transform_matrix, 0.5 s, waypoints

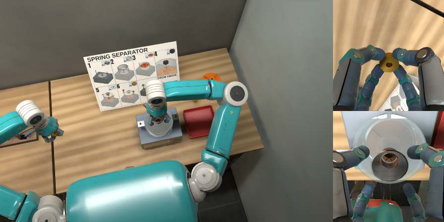R 360 -158 203, 1 0 -100, -71 -71 -1, 68, tips 0 -41 124, 41 0 123, 0 41 123, -40 0 123. L 375 273 201, 0 0 -100, 37 93 0, 20, tips 0 17 122, 16 0 122, 0 -17 122, -18 0 122. Base. Camera -77 -110 1246, 39 -8 -92, -21 -98 -1
right matrix: 0.706 -0.708 0.006 0.360 -0.708 -0.706 0.004 -0.158 0.001 -0.008 -1.000 0.203; gripper: 0.068; thumb: 0.000 -0.041 0.124; index: 0.041 0.000 0.123; middle: 0.000 0.041 0.123; ring: -0.040 0.000 0.123
left matrix: -0.928 0.372 0.000 0.375 0.372 0.928 0.000 0.273 0.000 0.000 -1.000 0.201; gripper: 0.020; thumb: 0.000 0.017 0.122; index: 0.016 0.000 0.122; middle: 0.000 -0.017 0.122; ring: -0.018 0.000 0.122
base: 0.000 0.000 0.000

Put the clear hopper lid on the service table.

right matrix: 0.706 -0.708 -0.003 0.359 -0.708 -0.706 0.006 -0.159 -0.006 -0.002 -1.000 0.164; gripper: 0.069; middle: 0.000 0.040 0.123; ring: -0.041 0.000 0.123
left matrix: -0.928 0.372 0.000 0.374 0.372 0.928 0.000 0.273 0.000 0.000 -1.000 0.201; gripper: 0.005; thumb: 0.001 0.001 0.113; index: -0.005 0.002 0.111; middle: 0.003 0.005 0.109; ring: 0.003 0.002 0.110
